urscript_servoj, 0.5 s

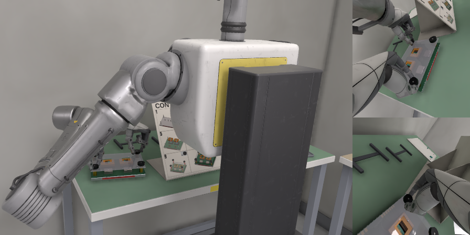R joints 95 2 -107 68 -87 93 -16, 506 75 61, 0 0 -100, 15 -99 0, 11, tips 15 31 134, 16 68 135, 7 48 68, -11 47 60. L joints -1 45 -13 136 55 -76 -12, 445 269 60, 0 0 -100, -59 80 0, 11, tips 15 -31 134, 17 -68 135, 7 -48 68, -11 -47 60. Torso joints 815. Base. Camera -638 564 589, 83 -48 -30, -49 -87 4
servoj([1.6555, 0.0308, -1.8725, 1.1808, -1.5108, 1.6246, -0.2781]) # right
rq_move(228) # right
set_thumb([0.015, 0.031, 0.134]) # right
set_index([0.016, 0.068, 0.135]) # right
set_middle([0.007, 0.048, 0.068]) # right
set_ring([-0.011, 0.047, 0.060]) # right
servoj([-0.0193, 0.7915, -0.2263, 2.3673, 0.9623, -1.3226, -0.2022]) # left
rq_move(229) # left
set_thumb([0.015, -0.031, 0.134]) # left
set_index([0.017, -0.068, 0.135]) # left
set_middle([0.007, -0.048, 0.068]) # left
set_ring([-0.011, -0.047, 0.060]) # left
set_torso([0.815])
set_base([0.000, 0.000, 0.0000])

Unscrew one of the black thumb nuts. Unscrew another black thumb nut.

servoj([1.6553, 0.0308, -1.8726, 1.1794, -1.5113, 1.6235, -0.2791]) # right
rq_move(222) # right
set_thumb([0.015, 0.029, 0.134]) # right
set_index([0.016, 0.070, 0.136]) # right
set_ring([-0.011, 0.046, 0.060]) # right
servoj([-0.0185, 0.7912, -0.2263, 2.3696, 0.9627, -1.3241, -0.1988]) # left
rq_move(223) # left
set_thumb([0.015, -0.030, 0.134]) # left
set_index([0.017, -0.070, 0.136]) # left
set_base([0.000, 0.000, -0.0003])
